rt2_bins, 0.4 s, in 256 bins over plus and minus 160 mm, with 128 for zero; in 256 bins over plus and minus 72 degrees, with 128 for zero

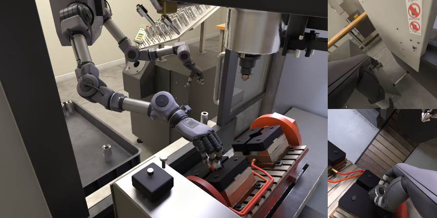R 549 -770 257, 36 -40 -85, 57 -62 53, 32, tips 16 24 124, 23 70 126, 5 71 125, -12 64 122, -32 65 110. L 627 91 114, -7 -12 -99, -83 -54 13, 96, tips 15 12 123, 26 -105 124, 5 -106 125, -16 -106 122, -40 -102 103. Base. Camera 392 -1325 751, 2 86 -50, 100 -3 -1

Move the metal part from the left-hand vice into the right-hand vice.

0 133 123 116 128 128 128 209 128 128 128 128 128 128 128 128 128 128 128 128 128 128 128 128 128 128 128 128 128 0 128 128 128 128 128 128 128 128 128 128 128 128 128 128 128 128 128 128
